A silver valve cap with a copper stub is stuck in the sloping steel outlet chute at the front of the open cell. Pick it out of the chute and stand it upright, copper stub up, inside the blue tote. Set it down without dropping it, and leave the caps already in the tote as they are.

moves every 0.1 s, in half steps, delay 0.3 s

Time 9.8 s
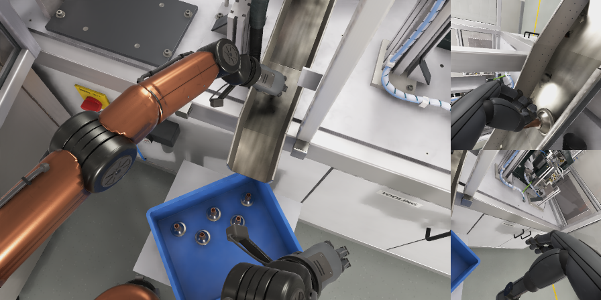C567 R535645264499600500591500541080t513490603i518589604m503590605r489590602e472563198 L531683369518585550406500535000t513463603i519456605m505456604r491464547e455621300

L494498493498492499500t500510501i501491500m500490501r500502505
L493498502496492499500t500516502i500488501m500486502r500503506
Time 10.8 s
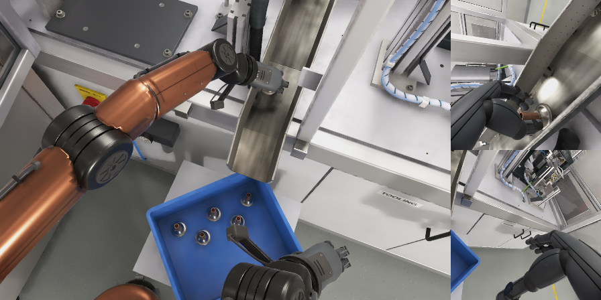C567 R535645264499600500591500541080t513490603i518589604m503590605r489590602e472563198 L530682370514586548403503523027t513480605i520441605m505441606r492466556e454617300

hold
hold
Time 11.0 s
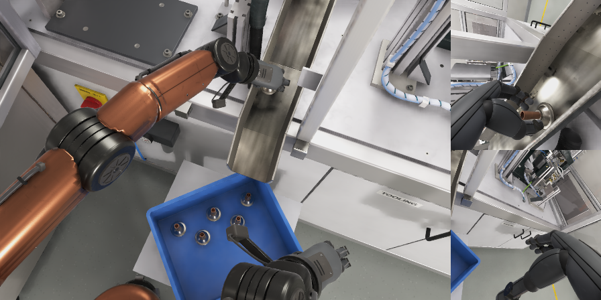C567 R535645264499600500591500541080t513490603i518589604m503590605r489590602e472563198 L530682371514587548402504522027t513481605i520441605m505441606r492466556e455618300

hold
L500496500
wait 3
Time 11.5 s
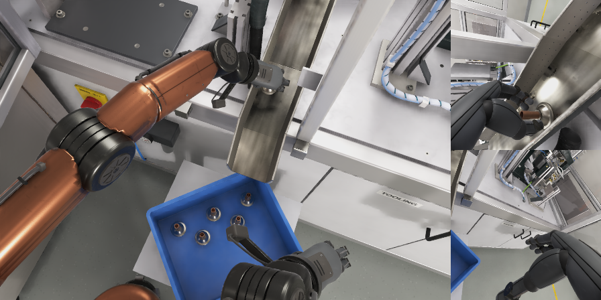C567 R535645264499600500591500541080t513490603i518589604m503590605r489590602e472563198 L530682371514587548402504522027t513481605i520441605m505441606r492466556e455619300

L499500497t500493500i500505500m500506500
L497500497
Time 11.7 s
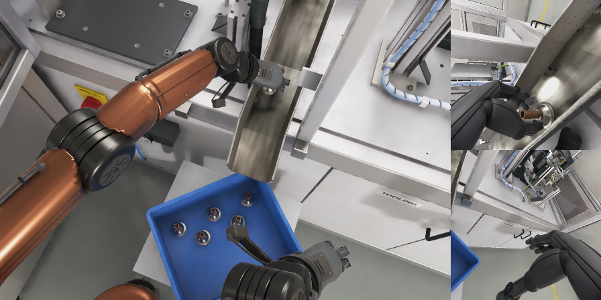C567 R535645264499600500591500541080t513490603i518589604m503590605r489590602e472563198 L530682371514587548402504522027t513481605i520441605m505441606r492466556e455618300

Lt500493500i500505500m500506500
Lt500494500i500506500m500506500
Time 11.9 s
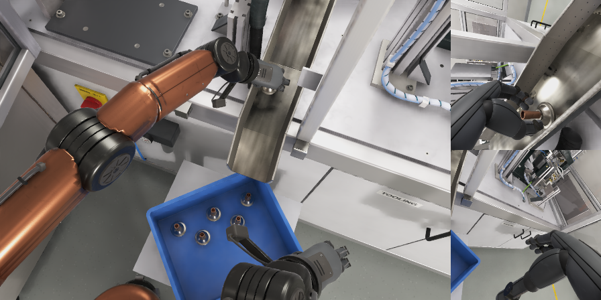C567 R535645264499600500591500541080t513490603i518589604m503590605r489590602e472563198 L530682371514587548402504522027t513480605i520441605m505441606r492466556e455618300

Lt500495500i500505500m500506500
Lt500494500i500506500m500506500
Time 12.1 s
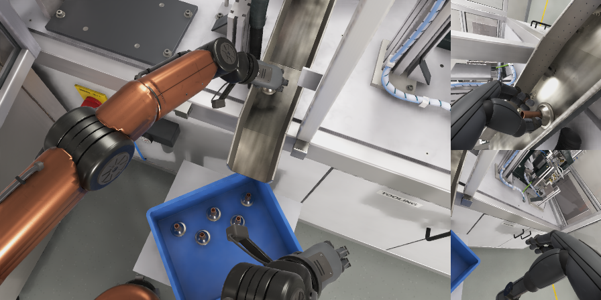C567 R535645264499600500591500541080t513490603i518589604m503590605r489590602e472563198 L530682371514587548402504522017t513475605i520445605m505446606r492466556e455618300

Lt500494499i500506499m500501499
Lt499499499i500506500
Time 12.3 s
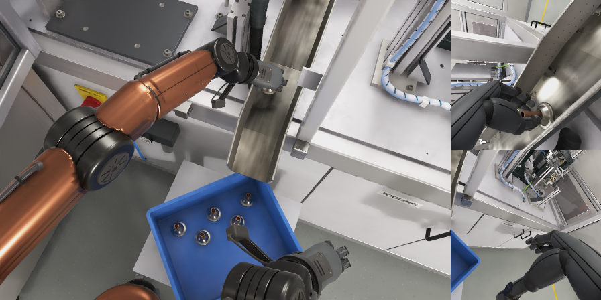C567 R535645264499600500591500541080t513490603i518589604m503590605r489590602e472563198 L530682370514587548402504522011t513472605i520448606m505449606r492466556e454617300

Li500505500
Li500505500
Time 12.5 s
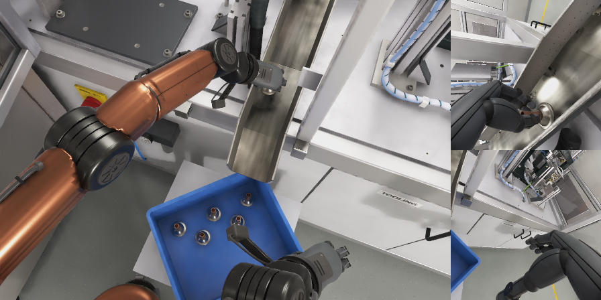C567 R535645264499600500591500541080t513490603i518589604m503590605r489590602e472563198 L530682370514587548403504522007t513471605i520451606m506450607r492466556e455617300

Lt500494499i500501499m500504499r500500499
Lt501489497i499501498m500505498r500500497
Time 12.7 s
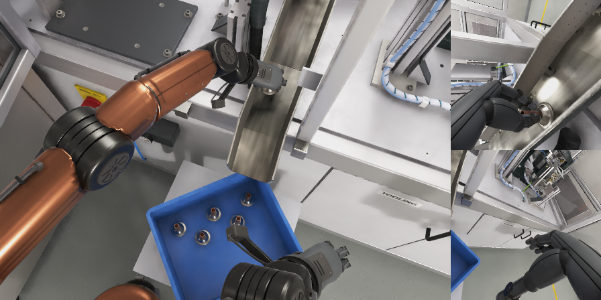C567 R535645264499600500591500541080t513490603i518589604m503590605r489590602e472563198 L530682370514587548402504522006t513470605i520454606m506449606r492466556e455617300

Lt501487496i499501498m499506498
hold
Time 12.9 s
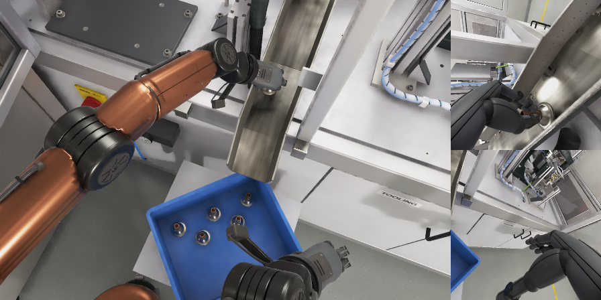C567 R535645264499600500591501541080t513490603i518589604m503590605r489590602e472563198 L530682370514587548402504522005t513471605i520457606m506449606r492466556e455617300

Lt500491497m499507497r500500498
Lr500500498
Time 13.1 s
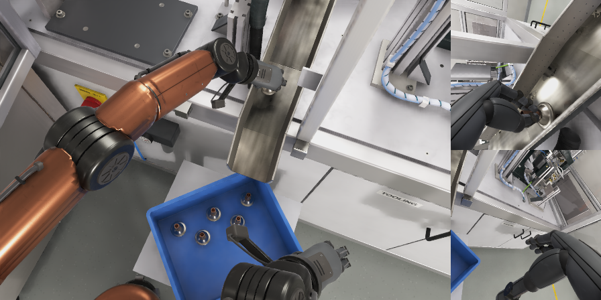C567 R535645264499600500591500541080t513490603i518589604m503590605r489590602e472563198 L530682371514587548402504522002t513468604i519457604m506449606r492466554e454617300

Lr500500498
L498496499
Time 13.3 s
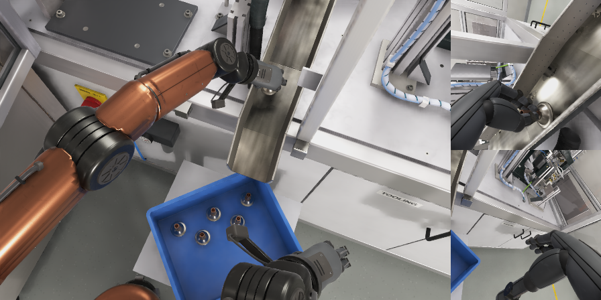C567 R535645264499600500591500541080t513490603i518589604m503590605r489590602e472563198 L530682371514587548402504522001t514467604i519457604m505449606r492466553e454617300

L498492495499500502500r500500498
L498488493499500504500
